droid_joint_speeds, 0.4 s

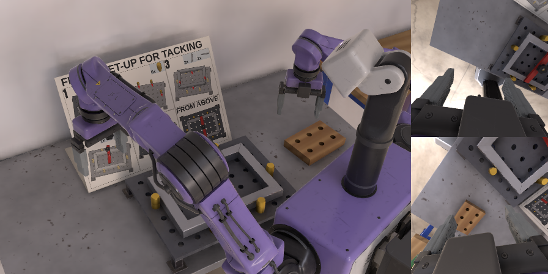R joints 105 78 93 124 57 128 53, 398 -305 257, 0 1 -100, 78 62 1, 94. L joints 161 18 13 85 8 -95 39, 518 275 376, 0 0 -100, 0 -100 0, 94. Torso joints 750. Base. Camera -240 762 1226, 51 -55 -66, -71 -70 3

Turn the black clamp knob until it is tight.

[0.05, 0.10, -0.01, 0.01, -0.03, 0.07, -0.17, 0.00, 0.00, 0.00, 0.00, 0.00, 0.00, 0.00, 0.00, 0.00, 0.000, 0.000, 0.000, 0.000]
